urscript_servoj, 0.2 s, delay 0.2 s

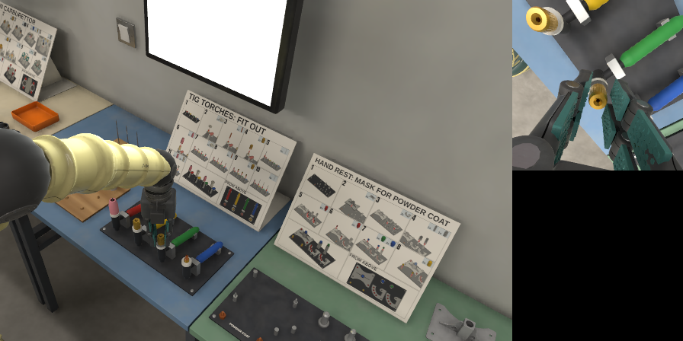R joints 167 38 -4 122 -49 -51 -18, 564 -428 122, -1 0 -100, 64 -77 -1, 24. Torso joints 553. Base. Camera 21 -1010 1026, 66 39 -64, 57 -81 10
servoj([2.9169, 0.6637, -0.0711, 2.1376, -0.8519, -0.8878, -0.3152])
rq_move(201)
set_torso([0.553])
set_base([0.000, 0.000, 0.0000])

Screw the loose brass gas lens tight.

servoj([2.9150, 0.6650, -0.0717, 2.1358, -0.8521, -0.8873, -0.3173])
rq_move(255)
set_base([0.000, 0.000, -0.0003])
